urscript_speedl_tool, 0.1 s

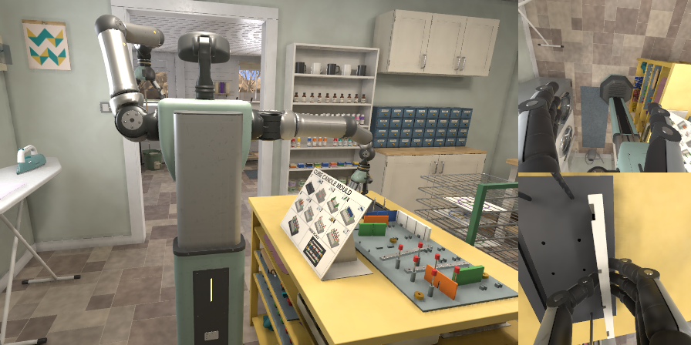R 511 529 1489, -13 99 -3, -96 -14 -24, 7, tips 0 -14 145, 23 10 146, 0 11 146, -23 11 146. L -522 67 1478, 0 100 0, 97 0 23, 126, tips 0 76 145, 23 -74 147, 0 -74 147, -23 -74 147. Base. Camera 1432, 1 26 96, 100 -3 0

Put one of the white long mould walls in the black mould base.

speedl(in_tool([-0.002, 0.007, -0.019, 0.09, -0.01, 0.04]), a=5) # right
rq_move(255) # right
set_thumb([0.000, 0.000, 0.000]) # right
set_index([0.000, 0.000, 0.000]) # right
set_middle([0.000, 0.000, 0.000]) # right
set_ring([0.000, 0.000, 0.000]) # right
speedl(in_tool([0.000, 0.000, 0.000, 0.00, 0.00, 0.00]), a=5) # left
rq_move(0) # left
set_thumb([0.000, 0.000, 0.000]) # left
set_index([0.000, 0.000, 0.000]) # left
set_middle([0.000, 0.000, 0.000]) # left
set_ring([0.000, 0.000, 0.000]) # left
set_base([0.000, 0.000, 0.00])
